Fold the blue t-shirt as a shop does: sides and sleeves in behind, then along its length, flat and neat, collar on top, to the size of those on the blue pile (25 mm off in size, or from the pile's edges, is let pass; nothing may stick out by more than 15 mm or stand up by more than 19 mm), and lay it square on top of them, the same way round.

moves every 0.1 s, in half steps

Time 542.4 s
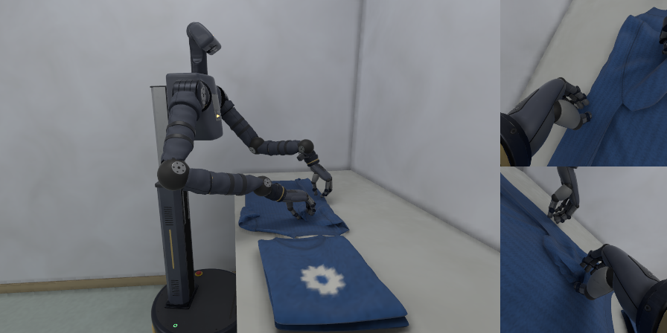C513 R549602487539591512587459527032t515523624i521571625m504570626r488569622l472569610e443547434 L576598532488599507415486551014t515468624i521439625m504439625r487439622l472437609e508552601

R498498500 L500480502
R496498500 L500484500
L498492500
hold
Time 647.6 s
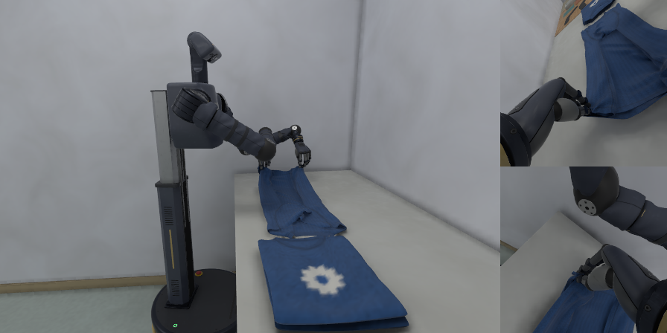C513 R514584610500600497497503600000t515539625i521550626m506551626r487547622l472549609e513542508 L570584615502600494474506596000t515457625i522446626m502451625r488454622l472451609e492562643

hold
R498500500
hold
hold
hold
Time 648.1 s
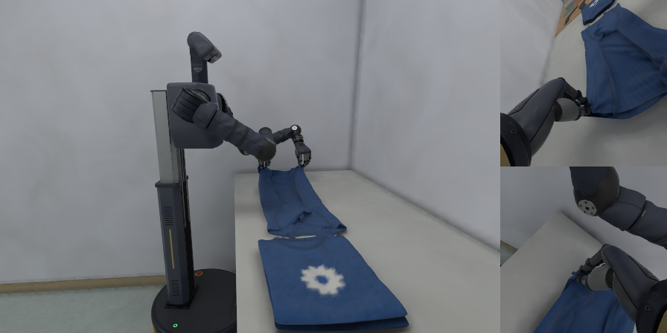C513 R514584610500600497497503600000t515539625i521550626m506551626r487547622l472549609e513542508 L570584615502600494474506596000t515457625i522446626m502451625r488454622l472451609e492561643

L500500500502500500500
hold
R500494498502500500500e506492496 L500494498
R500486496504500500500e511484489 L500486496
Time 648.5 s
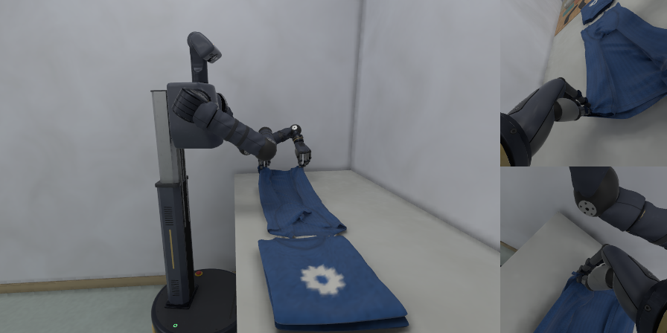C513 R514584610500600498497502600000t515539625i521550626m506551626r487547622l472549609e513542508 L570584615502600495474505596000t515457625i522446626m502451625r488454622l472451609e492561643

R500480494504500500500e515480487 L501478494
R499476492506500501500e515480485 L501474494
R499472492506502501500 L501472494
R499468492506500501500 L501470492
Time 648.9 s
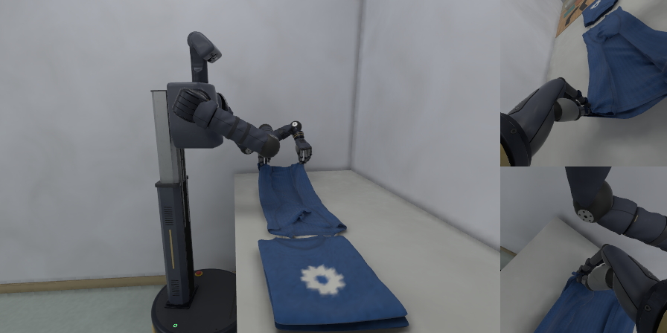C513 R513578609500600503498497600000t515539625i521550626m506551626r487547622l472549609e516538504 L570578613502600495474505596000t515457625i522446626m502451625r488454622l472451609e494560643

R499468492508500499500e512482481 L501468492
R499468490508500499500e520468478 L501466492
R499468490508500501500e516472481 L501466492e511484515
R499468492506500501500 L501468492e509482517
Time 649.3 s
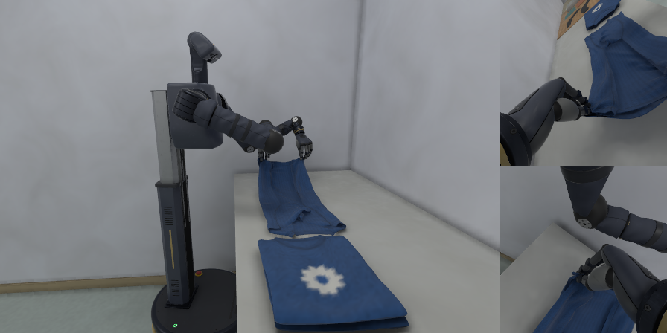C513 R513571607500600508498492600000t515539625i521550626m506551626r487547622l472549609e519533500 L571571612502600496474505596000t515457625i522446626m502451625r488454622l472451609e497558644

R500468494506500501500 L501470494e511484509
R499472492506500500500e509482485 L501472494
R499476492506500500500e511476485 L501476494
R500482494e509478489 L501480494e507488509
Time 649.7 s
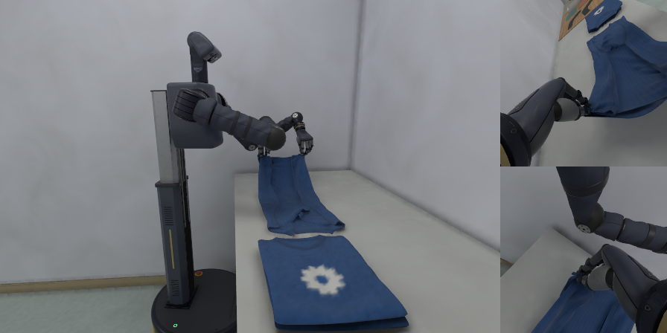C513 R513565606500599513498487599000t515539625i521550626m506551626r487547622l472549609e521529497 L571565610502600495474505596000t515457625i522446626m502451625r488454622l472451609e499555645

R498488498502500502500e505486494 L500488496
hold
R500500500
hold
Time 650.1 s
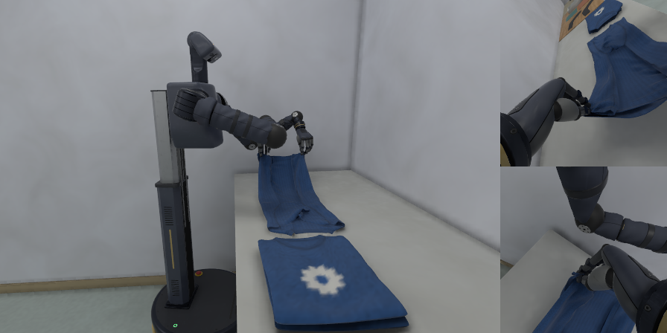C513 R513564605499599513498487599000t515539625i521550626m506551626r487547622l472549609e522527496 L571564610502600495474505596000t515457625i522446626m502451625r488454622l472451609e499554647

hold
hold
hold
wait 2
R499488488502500500500 L501490488
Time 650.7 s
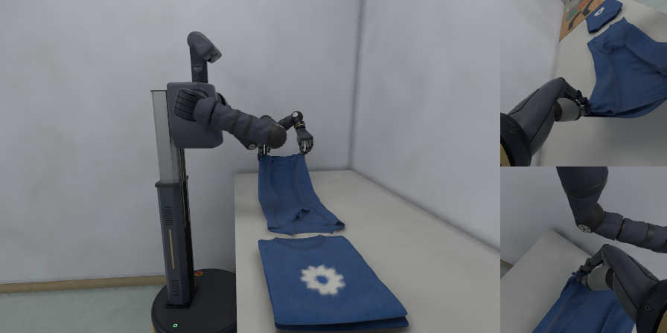C513 R513564605499599513498487599000t515539625i521550626m506551626r487547622l472549609e522527496 L571564610502600495474505596000t515457625i522446626m502451625r488454622l472451609e499554647

R500478476504500500500 L502478476
R501470466 L501470466e518488499
R503468460504500500500 L501468458e519480506
R502466454504500500500 L502464456e524482498
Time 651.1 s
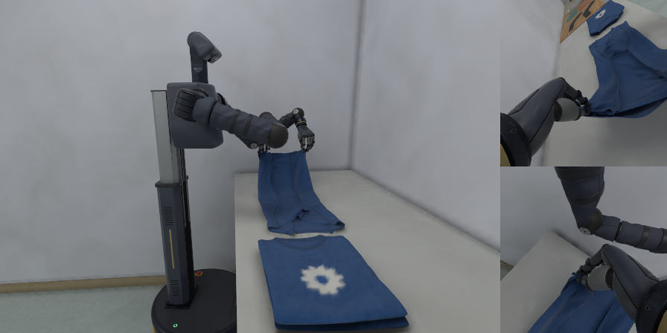C513 R514559599500599516498484599000t515539625i521550626m506551626r487547622l472549609e522526489 L571559603502600495474505596000t515457625i522446626m502451625r488454622l472451609e503552646

R502464450504500500500 L504464452
R503464444504500502500 L503464446498500500500
R503466440504500502500 L503466440
R503470438504500500500 L503468438
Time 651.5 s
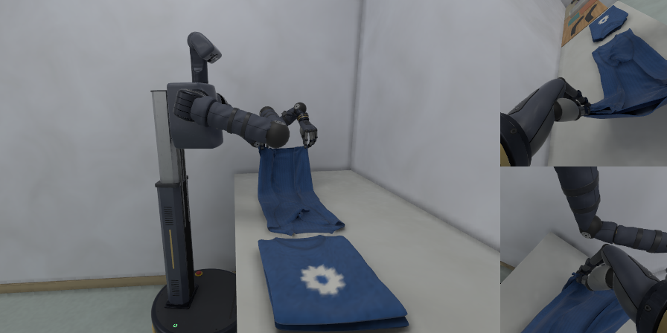C513 R514551587500598519498481598000t515539625i521550626m506551626r487547622l472549609e521523476 L572551592501600495474505596000t515457625i522446626m502451625r488454622l472451609e509549641

R503472436504500500500 L505472435
R505476435 L505474435
R505478435502498502500 L505476435502500500500
R505480437 L503480438
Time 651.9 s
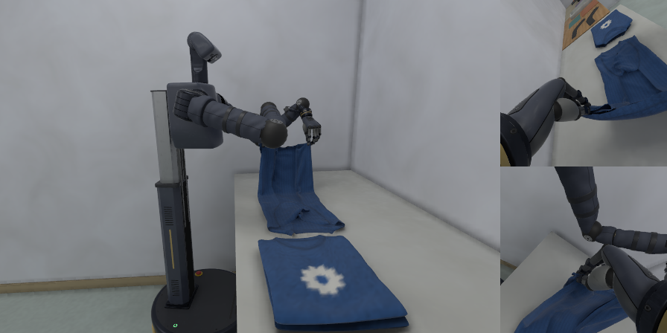C513 R515546573500598522498478598000t515539625i521550626m506551626r487547622l472549609e517521462 L573546578501600496474505596000t515457625i522446626m502451625r488454622l472451609e515547633

R503484440502500502500e473486438 L503484438
R501486444502500500500 L503486444500500500500
R504488450502500500500 L504488450
R502492456 L502492456
